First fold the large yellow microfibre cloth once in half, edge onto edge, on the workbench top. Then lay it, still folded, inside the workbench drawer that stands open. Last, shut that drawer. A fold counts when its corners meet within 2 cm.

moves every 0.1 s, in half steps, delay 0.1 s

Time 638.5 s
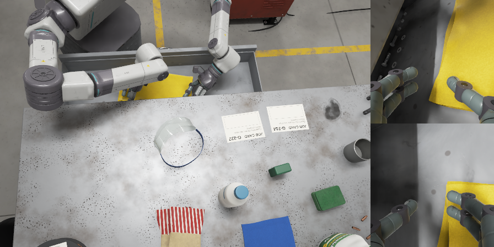C571 R461772371458584466492534594040t500470645i512528647m488528646e413687341 L525772373434556450487557581040t500529646i512472646m488472647e555745499

R497474532508500498500 L528472536509504497500
R496474531509500497500 L528474536511506495500
R496474531515502496500 L528472534516508494500
R495474528519502494500 L524472531522510493500
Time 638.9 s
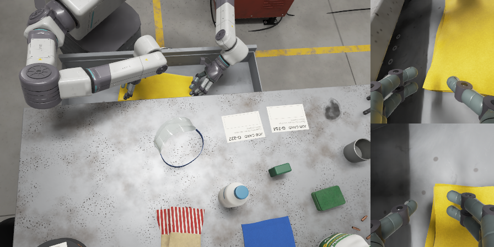C571 R460767377460587472493528596040t500470645i512528647m488528646e412686342 L530768380434561456491552585040t500529646i512472646m488472647e557742502

R496472524523502494500 L520470528527512492500e501454467
R496470524526502494500 L516470526528514490500
R496476519522502493500 L512474521524512490500
R497482515515502496500 L510482517520510492500
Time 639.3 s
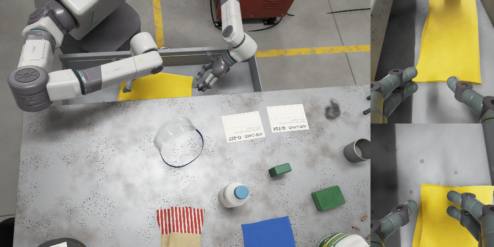C571 R460762383464592488495511599040t500470645i512528647m488528646e405687340 L535762386436572474502535594040t500529646i512472646m488472647e557733497

R497488508508500498500 L506488509
hold
hold
L498496503
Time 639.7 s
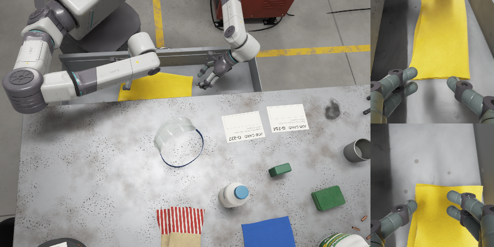C571 R460761384465594493496506600040t500470645i512528647m488528646e402688339 L536761388437575481506529596040t500529646i512472646m488472647e557729494

hold
R499492502 L500490507503496499500
R499484502 L501484513503490499500
R501470503 L501472523504480501500
R501460503 L503460534506470502500
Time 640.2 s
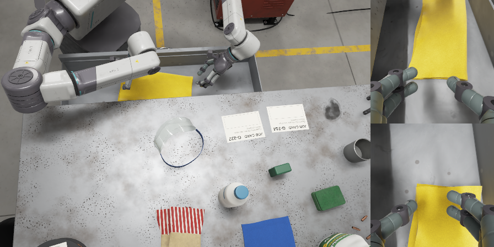C571 R460759384465594493496506600040t500470645i512528647m488528646e401687339 L537759389438576479501527596040t500529646i512472646m488472647e557729495

R499452502 L504452539509464501500
R498450503 L503452541509464501500
R499450502 L504454539509464501500
R499450502e499492504 L506454541509462501500e503472556
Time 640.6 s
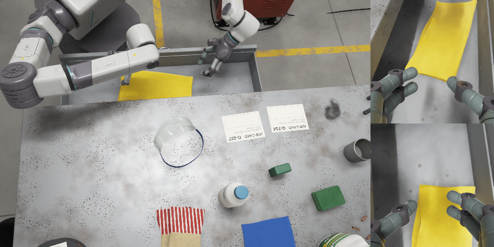C571 R460749384466594493496506600040t500470645i512528647m488528646e399684341 L538750397444577469476521595040t500529646i512472646m488472647e560726508

R499456502 L504462544509462501500
R497462501 L503472546509464501500
R498468499 L503488548509464501500
R499472502 L506498551509464501500
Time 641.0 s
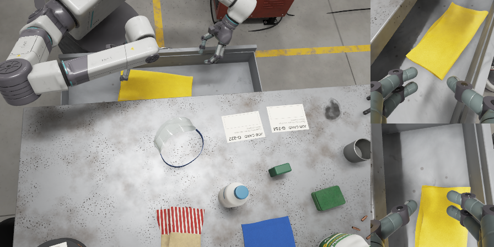C571 R460740384466594493496506600040t500470645i512528647m488528646e398681342 L540743406454579459450515585040t500529646i512472646m488472647e560720522

R499474502 L508504552509464501500
R499476502 L505506552510464500500
R497478501 L504506551512464501500
R497476501 L504506551509464501500
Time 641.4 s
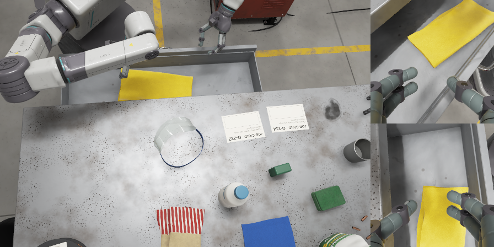C571 R460735384465594493496506600040t500470645i512528647m488528646e397679343 L542745418467582454426508567040t500529646i512472646m488472647e557719539

R499476502e507502500 L506506551509464501500
R499476502 L505506552509464501500
R498478499 L505506552509462501500
R497476501 L505504549510464500500e479490544
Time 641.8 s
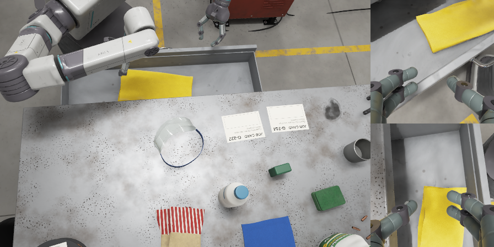C571 R460730384465594493496506600040t500470645i512528647m488528646e397678344 L544747429480585451410504544040t500529646i512472646m488472647e553719552

R497478501 L504512544510464500500
R497482501e502486508 L503522538509464501500
R500488500e499482512 L501544527511466502500
R499490502e498484511 L500562514509468501500
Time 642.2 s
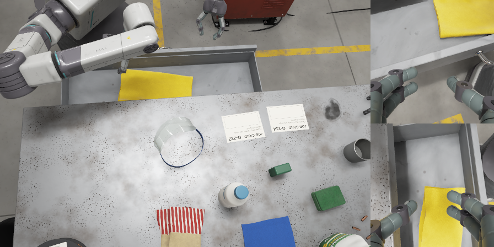C571 R460727384465594493496506600040t500470645i512528647m488528646e396675345 L545753437492588454402501519040t500529646i512472646m488472647e549719560

Re501492506 L499578504509468501500
L498580496507468500500
L496568488504474498500
L498552479501480498500
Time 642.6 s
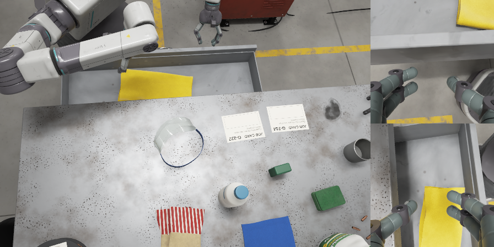C571 R460726384465594493496506600040t500470645i512528647m488528646e396674346 L546768437500590457400500499040t500529646i512472646m488472647e549722559

L500528468494490498500
L503512461488496499500
L504504452484498499500
L501500438480500498500
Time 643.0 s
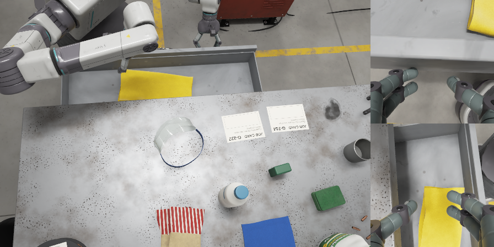C571 R460726385465593492495506600040t500470645i512528647m488528646e396674346 L547774429504587452400500491040t500529646i512473646m488472647e552726554

L503500425478502497500i500499501
L506498417473502496500
L506496414472502495500e516522455
L505496416471502497500i500499501e515524454
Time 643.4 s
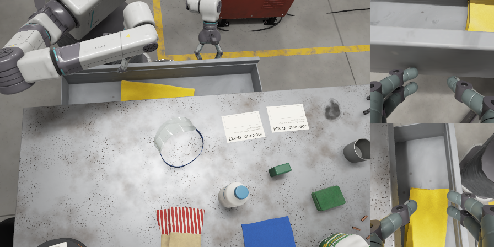C571 R460726384465593493496506600040t500470645i512528647m488528646e396674346 L548775412506577437400500491040t500529646i512472646m488472647e555731545

L503494417471502497500e512530455
L503496417471502497500e508536452
L505496416469502496500e506542449
L506496414470500494500e503548446
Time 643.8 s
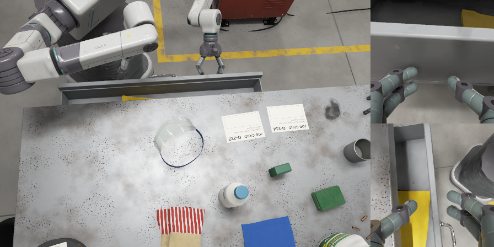C571 R460726384465594493496506600040t500470645i512528647m488528646e396674346 L549775395506562422400500492040t500529646i512472647m488472647e556738536

L506498417472500495500
L506496417471500497500
L505498419471500497500
L503498422473502496500i500499501
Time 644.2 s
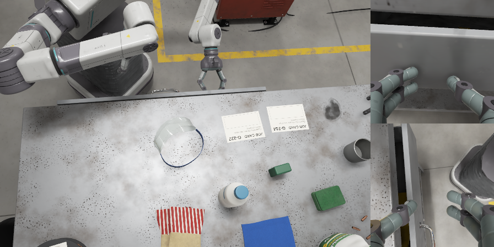C571 R460726384465593493496506600040t500470645i512528647m488528646e396674346 L551775379508547412400500491040t500529646i512472646m488472647e556746528

L503498432478502497500
L503498443483500496500
L502498458489500498500
L501496467493500500500e495512465
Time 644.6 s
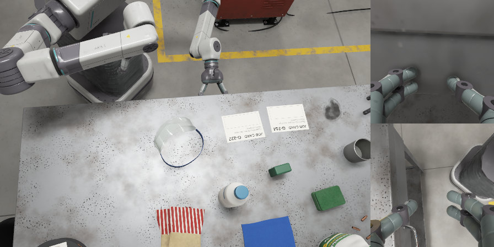C571 R460726384465594493496506600040t500470645i512528647m488528646e396674346 L551775366508534406400500492041t500529646i512471647m488472647e552759517

L503496475e498504472
R498498499 L501494481498500499500i500501501e498502479
Le499500487
R497498501 Li500501500
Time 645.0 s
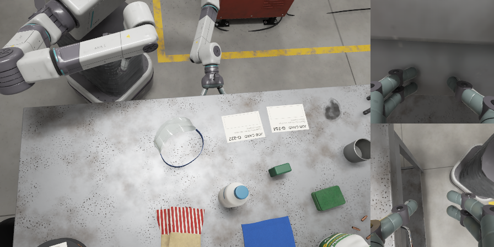C571 R460726384465594493496506600040t500470645i512528647m488528646e396674346 L552775361508531405400500492041t500529646i512471647m488472647e550761512

hold
hold
L501498503
hold
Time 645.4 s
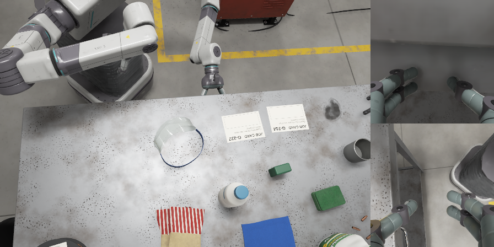C571 R460726384465594493496506600040t500470645i512528647m488528646e396674346 L552775361508531405400500492040t500529646i512472647m488472647e551761512

hold
L499498504
hold
L501496503
hold
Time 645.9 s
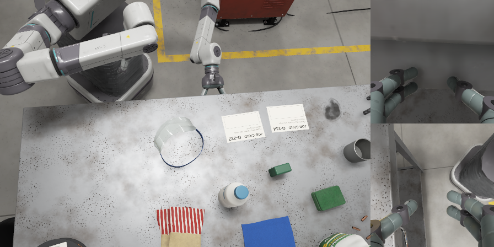C571 R460726384465594493496506600040t500470645i512528647m488528646e396674346 L552775361508531405400500492040t500529646i512472647m488472647e551761512

hold
L498498499
L499496494
L498496492
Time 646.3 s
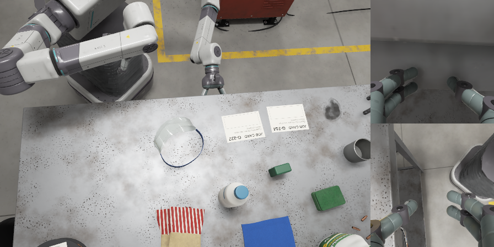C571 R460726384465594493496506600040t500470645i512528647m488528646e396674346 L552775361508531405400500492040t500529646i512472647m488472647e551761512

L500496490
L500498490
L500498490
L500498490
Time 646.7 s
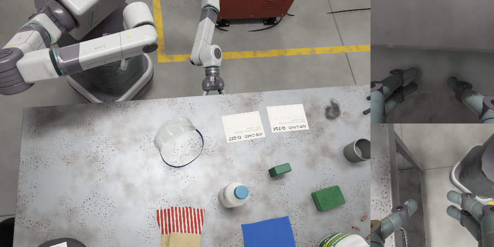C571 R460726384465594493496506600040t500470645i512528647m488528646e396674346 L553775358508531405400500492040t500529646i512472647m488472647e550761509

L500496490
L498496489
L497496486
L497498501500500500500i500498501
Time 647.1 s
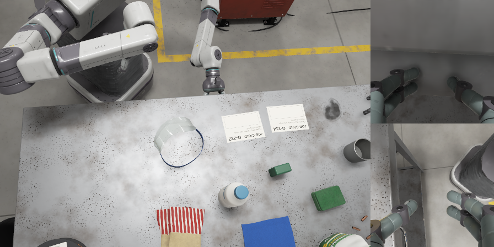C571 R460726384465593493495506600040t500470645i512528647m488528646e396674346 L553775357509531405400500491039t500529646i512474645m488472647e550761508

L496496502i500497502
R497498501 L497496501500502500500i500497501
Li500498501
L497496498
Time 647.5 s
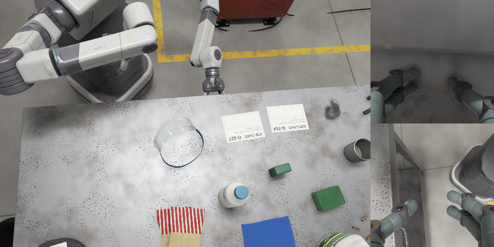C571 R460726384465594493496506600040t500470645i512528647m488528646e395674346 L553775357509531405400500491040t500529646i512472646m488472647e550762508

R499498502
Li500498501
L495494504498502499500
L494492515
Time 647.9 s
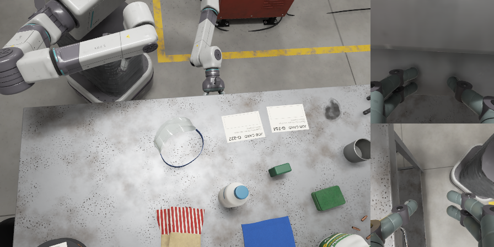C571 R460726384465594493496506600040t500470645i512528647m488528646e396674346 L553775357508531405400500491040t500529646i512472647m488472647e550762509

L495490535
L494486559i500501500
L492484575i500501499
L492484582500502500500
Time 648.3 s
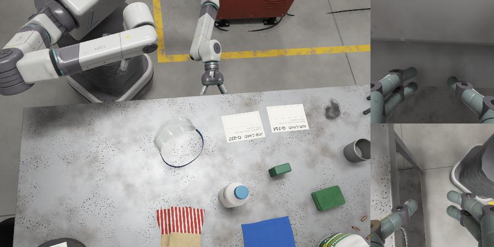C571 R460726384465594493496506600040t500470645i512528647m488528646e395674346 L552773366508531405400500492041t500529646i512471647m488472647e550761515

L492484579e502476574
L492486575e500476570
L494488559e497482554
L493492542e497488537
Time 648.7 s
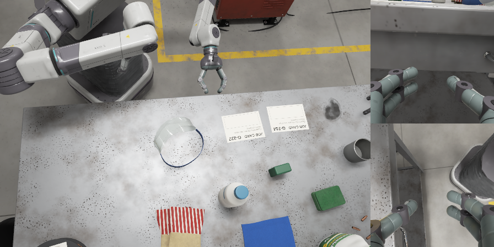C571 R460726384465594493496506600040t500470645i512528647m488528646e395674346 L551770384507531405400500492040t500529646i512472646m488472647e550757535

L497492522
L499496509
hold
hold
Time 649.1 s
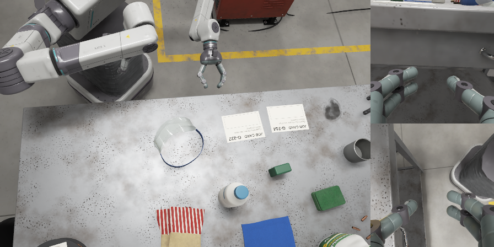C571 R460726384465594493496506600040t500470645i512528647m488528646e396674346 L550770387507531405400500492040t500529646i512472646m488472647e550756538

L497496501
hold
hold
L496496499
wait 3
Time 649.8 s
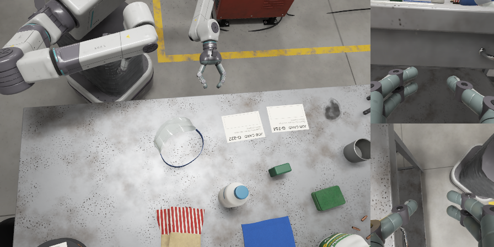C571 R460726384465594493496506600040t500470645i512528647m488528646e396674346 L550770386507531405400500493040t500529646i512472646m488472647e550756538

hold
hold
hold
hold
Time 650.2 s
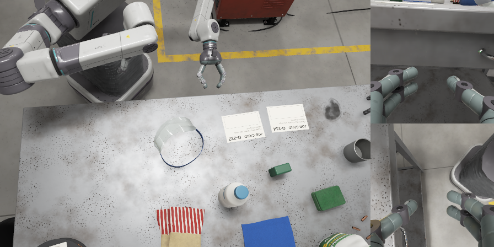C571 R460726384465594493496506600040t500470645i512528647m488528646e396674346 L550770386507531405400500493040t500529646i512472646m488472647e550756538

hold
hold
hold
hold
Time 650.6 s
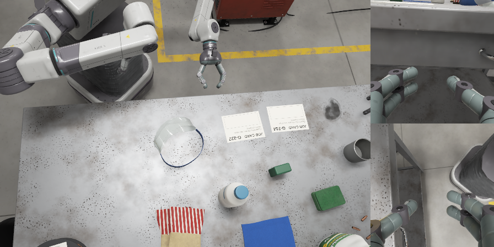C571 R460726384465594493496506600040t500470645i512528647m488528646e396674346 L550770386507531405400500493040t500529646i512472646m488472647e550756538

done
